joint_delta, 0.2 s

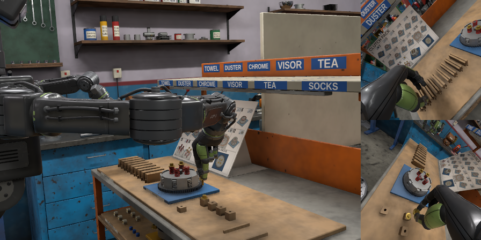R joints 87 52 -91 88 115 -60 -49, 510 -197 104, 0 0 -100, 23 97 0, 0, tips 15 35 124, 16 56 125, 7 45 65, -10 42 57, -22 41 52. L joints 95 76 -87 122 76 -65 35, 448 282 172, -2 -1 -100, -97 25 2, 21, tips 15 -29 125, 24 -65 126, 6 -64 125, -10 -41 66, -21 -39 59. Torso joints 428. Base. Camera -30 -1052 398, 48 87 -14, 87 -49 -5

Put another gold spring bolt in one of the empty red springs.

R500410521433550403367501t501507498i501494498m500500500r500500500l501500500 L498501499501498502501500t500500500i500501500m500500500r500500500l500500500 T501 B500500500
